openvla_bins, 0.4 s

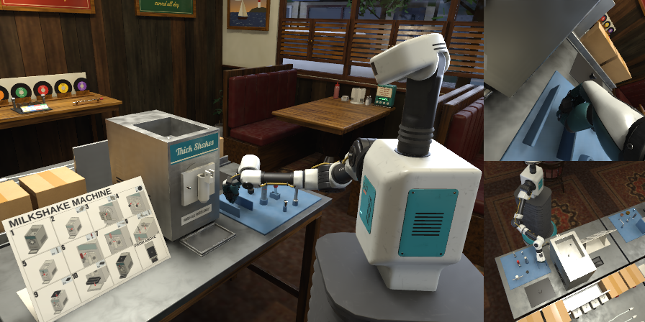R -41 170 1525, 7 89 45, -73 -26 63, 0, tips 20 41 121, 20 53 122, 6 46 61, -10 43 56, -22 42 51. Base. Camera 759, 3 -93 -36

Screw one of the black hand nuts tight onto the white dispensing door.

128 137 132 125 127 131 0 128 128 128 128 128 128 128 128 128 128 128 128 128 128 128 128 128 128
